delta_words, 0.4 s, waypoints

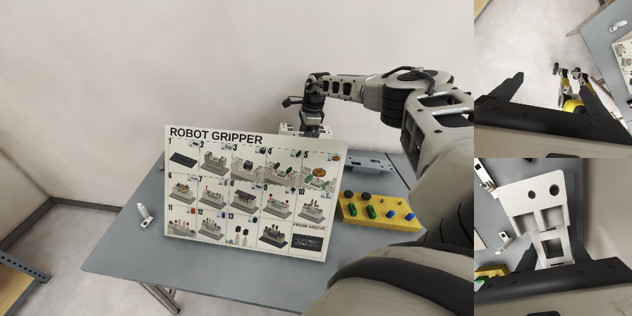R 250 418 587, 0 100 0, 10 0 100, 56. L -391 142 -20, 0 100 0, 85 0 52, 110. Base. Head -31 41. Camera 505, 0 66 75, 100 0 0

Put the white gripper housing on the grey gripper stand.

R left 3 down 12 away 2 cw 3 close 10 L right 0 B500500500
